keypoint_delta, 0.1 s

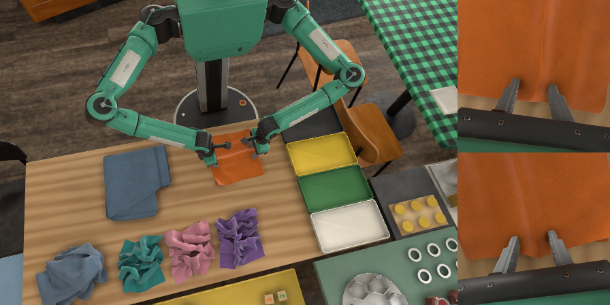R -22 1277 536, 22 97 6, 24 0 -97, 45. L 150 1277 581, -21 98 -6, -24 0 97, 45. Base. Camera 1293, 3 91 41, 100 -3 0

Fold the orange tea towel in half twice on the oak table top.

R500502500501500496499500504 L501503500501500496499500505 B500500500
